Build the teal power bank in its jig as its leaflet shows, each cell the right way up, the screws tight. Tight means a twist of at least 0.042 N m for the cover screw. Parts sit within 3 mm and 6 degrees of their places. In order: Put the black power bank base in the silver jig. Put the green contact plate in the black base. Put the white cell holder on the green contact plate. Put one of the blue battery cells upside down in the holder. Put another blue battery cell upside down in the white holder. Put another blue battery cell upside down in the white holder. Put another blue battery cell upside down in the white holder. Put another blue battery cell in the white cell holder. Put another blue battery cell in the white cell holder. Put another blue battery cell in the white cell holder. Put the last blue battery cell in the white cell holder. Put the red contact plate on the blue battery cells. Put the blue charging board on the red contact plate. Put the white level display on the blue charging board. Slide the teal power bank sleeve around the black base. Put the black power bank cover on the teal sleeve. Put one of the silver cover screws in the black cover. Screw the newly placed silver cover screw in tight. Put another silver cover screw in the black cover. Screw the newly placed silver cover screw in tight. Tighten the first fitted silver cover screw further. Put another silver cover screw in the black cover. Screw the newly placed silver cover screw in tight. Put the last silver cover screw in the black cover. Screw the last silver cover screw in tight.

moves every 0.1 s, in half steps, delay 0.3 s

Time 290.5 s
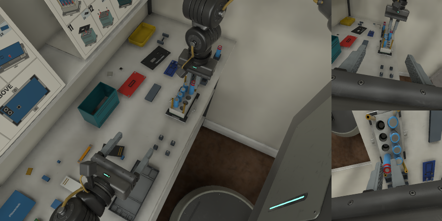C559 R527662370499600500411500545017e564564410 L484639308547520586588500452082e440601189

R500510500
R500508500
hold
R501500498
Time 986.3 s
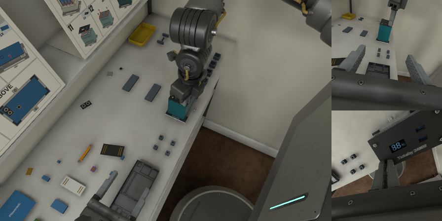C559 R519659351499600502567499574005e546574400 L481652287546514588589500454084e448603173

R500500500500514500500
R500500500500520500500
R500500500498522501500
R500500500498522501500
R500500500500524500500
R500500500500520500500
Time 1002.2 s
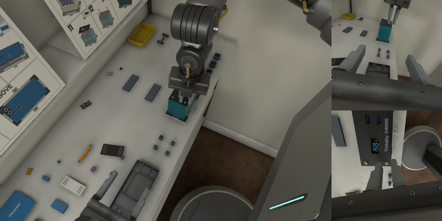C559 R520656351500600502597500476025e546572400 L481652287546514588589500454084e448603173

R516462556498508501512e554428522
R517458566498510501500e565424523
R520466571498510499512e569444522
R523468572499510498500
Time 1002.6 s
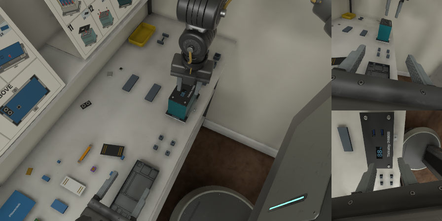C559 R521648358500600502596501473052e551560403 L481652287546514588589500454084e448603173

R519464572500510500508
R517468566500510500500
R514474556500508500503
R512482540500506500500
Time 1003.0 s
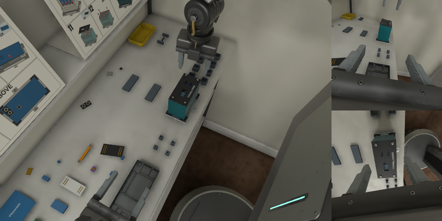C559 R525641373500600501594500466075e565547408 L481652287546514588589500454084e448603173

R507490523500504500500
R503496510
hold
R500500500
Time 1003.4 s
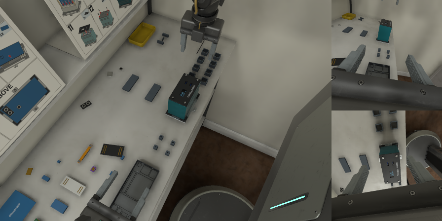C559 R528636383500600500592500461080e577545411 L481652287546514588589500454084e448603173

hold
hold
R500500500
hold
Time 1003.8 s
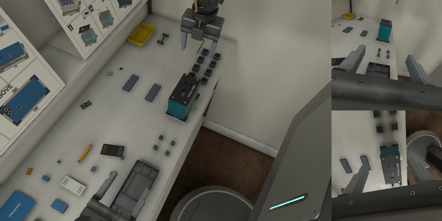C559 R528636384500600500592500461080e578545411 L481652287546514588589500454084e448603173

hold
hold
hold
hold
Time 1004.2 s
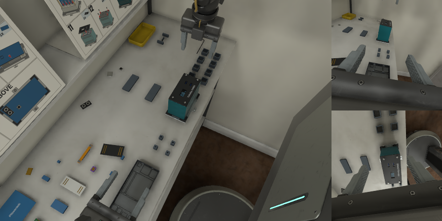C559 R528636384500600500592500461080e578545411 L481652287546514588589500454084e448603173

done
